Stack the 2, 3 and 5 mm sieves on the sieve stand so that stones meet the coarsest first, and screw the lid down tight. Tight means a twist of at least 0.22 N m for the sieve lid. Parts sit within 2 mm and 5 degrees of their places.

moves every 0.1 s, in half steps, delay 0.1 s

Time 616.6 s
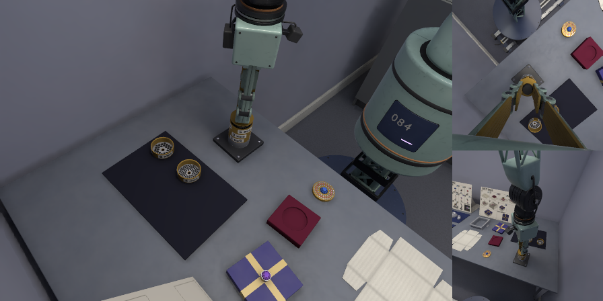C552 R524628384502600499489500401028e562433392

R499504498
hold
R498502501
R500498500
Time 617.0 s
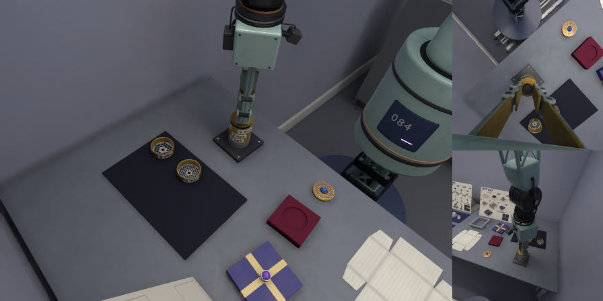C552 R524629384502600500489500401028e561433392

hold
hold
hold
hold
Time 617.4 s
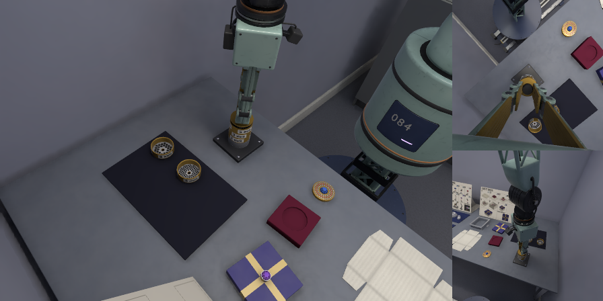C552 R524629384502600499489500401028e561433392

hold
R498500501500506500500
R497502499500516500500
R499502498500530500500
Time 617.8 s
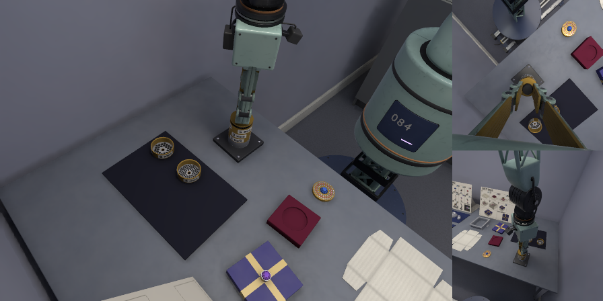C552 R524629384502600499488500401028e561433392

R499502498500544500500
R500502500500554500500
R498502501498558501500
R499502498499558503500
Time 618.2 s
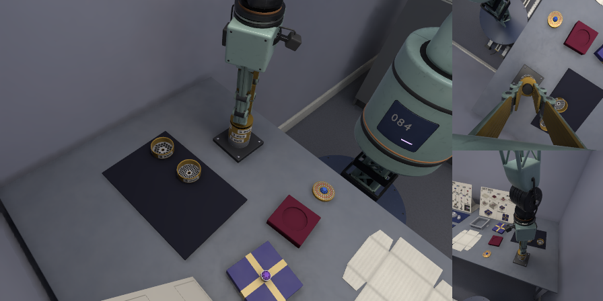C552 R524629384503600499454501411028e560434392

R499502498499558503500
R497502499500558500500
R497502499500558500500
R497502499500558500500
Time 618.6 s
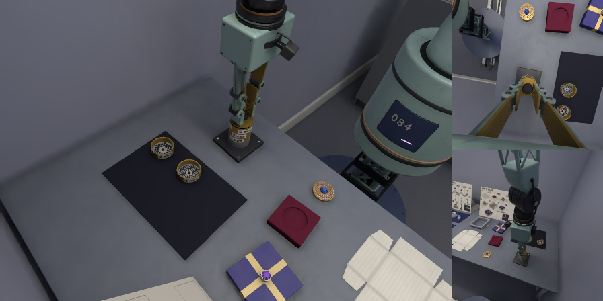C552 R524630385501600498422500438028e560434392

R497502499501558502500
R497502499498558501500
R497502499500558500500
R497502499500558500500
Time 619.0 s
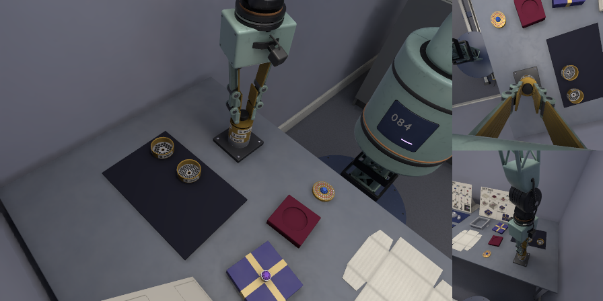C552 R524630385500600498403500476028e560434392

R497502499498560501500
R497502499500560500500
R497502499500558500500
R497502499500558500500
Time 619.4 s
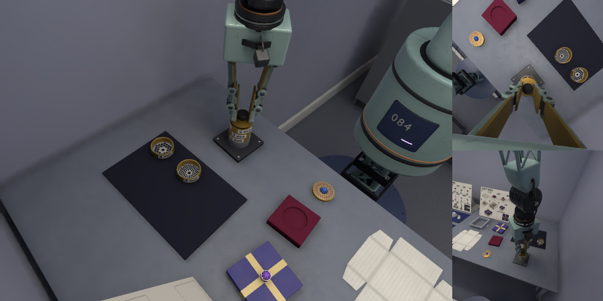C552 R524630385500600498402500519028e560434391

R497502499498558501500
R499502498498558501500
R497502499501558502500
R497502499500558500500
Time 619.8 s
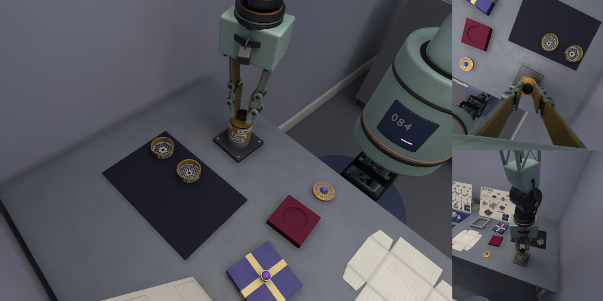C552 R524630385499600498415500553028e560434392

R497502499500558500500
R499502498500560500500
R499502498501560502500
R499502498500558500500
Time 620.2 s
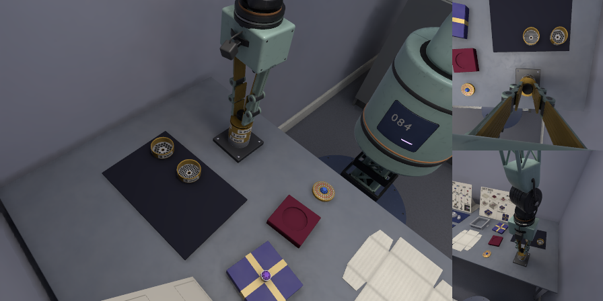C552 R524630385498600499450500586028e560434392

R499502498500558500500
R499502498500558500500
R499502498500558500500
R499502498500560500500
